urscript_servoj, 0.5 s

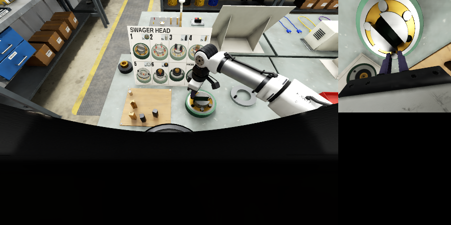R joints 84 98 -91 127 96 -84 -16, 601 -133 64, 0 0 -100, -85 53 0, 18. Torso joints 596. Base. Head 0 63. Camera 233 0 559, 45 0 -89, 0 -100 0
servoj([1.4630, 1.7149, -1.5888, 2.2126, 1.6797, -1.4682, -0.2714])
rq_move(214)
set_torso([0.596])
set_base([0.000, 0.000, 0.0000])
set_head([-0.0009, 1.0995])

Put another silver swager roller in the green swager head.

servoj([1.4604, 1.7100, -1.5962, 2.2173, 1.6698, -1.4648, -0.2636])
rq_move(227)
